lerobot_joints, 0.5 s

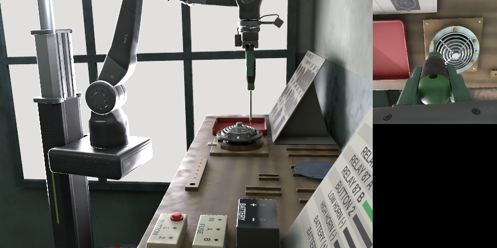R joints -8 29 67 0 84 -8, 582 9 233, 0 0 -100, 28 -96 0, 31. Torso joints 424. Base. Camera 893 -1253 378, -38 90 -23, 92 38 -4
{"j1.pos": -8.1, "j2.pos": 28.9, "j3.pos": 67.2, "j4.pos": 0.1, "j5.pos": 83.9, "j6.pos": -8.1, "grip.pos": 29, "t1.pos": 423.8, "forward.pos": 0.0, "left.pos": 0.0, "turn_left.pos": 0.0}

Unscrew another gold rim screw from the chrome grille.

{"j1.pos": -8.1, "j2.pos": 28.9, "j3.pos": 66.9, "j4.pos": 0.0, "j5.pos": 84.3, "j6.pos": 55.8, "grip.pos": 19, "t1.pos": 423.8, "forward.pos": 0.1, "left.pos": -0.1, "turn_left.pos": 0.0}
